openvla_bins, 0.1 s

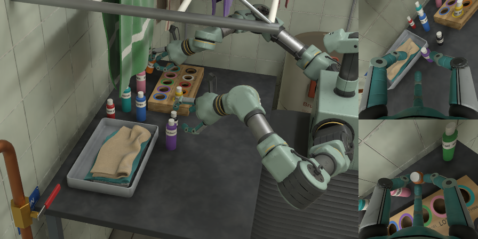R -91 -223 1930, -77 25 58, 63 40 66, 19, tips 0 -21 146, 18 10 146, -10 6 144. L 18 -16 1514, -64 15 75, 64 -43 64, 54, tips 0 35 147, 30 -17 146, -30 -18 147. Base. Camera 1027, 3 -82 -57

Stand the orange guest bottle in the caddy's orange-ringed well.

133 129 125 126 125 125 8 128 128 128 128 128 128 128 128 128 128 128 128 128 128 128 97 128 128 128 128 128 128 128 128 128 128 128 128
